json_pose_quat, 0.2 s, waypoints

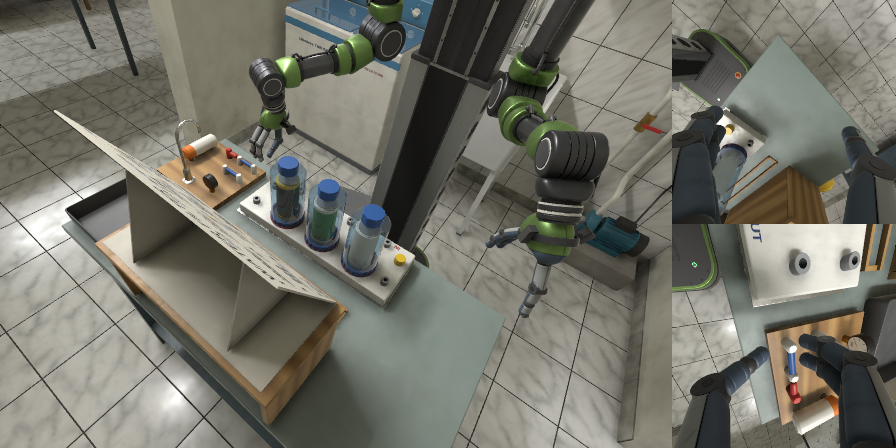R 339 -334 91, 37 -2 -93, 93 2 37, 32, tips 0 -25 146, 12 24 147, -12 24 147. L 400 382 252, 0 0 -100, 77 64 0, 126, tips 0 75 145, 12 -73 147, -12 -73 147. Base. Camera 907 275 750, -57 -32 -76, -60 79 12
{"right": {"position": [0.339, -0.334, 0.091], "rotation": [0.140, 0.690, 0.699, 0.126], "gripper": 0.032, "thumb": [0.000, -0.025, 0.146], "index": [0.012, 0.024, 0.147], "middle": [-0.012, 0.024, 0.147]}, "left": {"position": [0.400, 0.382, 0.252], "rotation": [0.000, 0.426, 0.905, -0.001], "gripper": 0.126, "thumb": [0.000, 0.075, 0.145], "index": [0.012, -0.073, 0.147], "middle": [-0.012, -0.073, 0.147]}, "base": [0.000, 0.000, 0.000]}

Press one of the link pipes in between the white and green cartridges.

{"right": {"position": [0.349, -0.372, 0.079], "rotation": [0.149, 0.688, 0.696, 0.142], "gripper": 0.033}, "left": {"thumb": [0.000, 0.074, 0.145]}}
